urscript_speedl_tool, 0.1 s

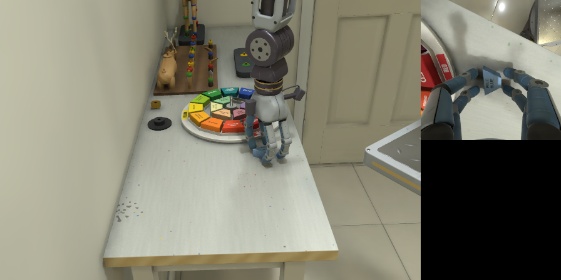R 106 528 786, 0 100 0, 41 0 -91, 44, tips 18 -30 146, 18 30 147, -18 30 147, -18 -30 146. Base. Camera 550, -2 54 84, 100 5 0

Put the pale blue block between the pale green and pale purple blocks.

speedl(in_tool([0.000, 0.000, 0.000, 0.00, 0.00, 0.00]), a=5)
rq_move(190)
set_thumb([0.000, 0.040, 0.000])
set_index([0.000, -0.040, 0.000])
set_middle([0.000, -0.030, 0.000])
set_ring([0.000, 0.040, 0.000])
set_base([0.000, 0.000, 0.00])
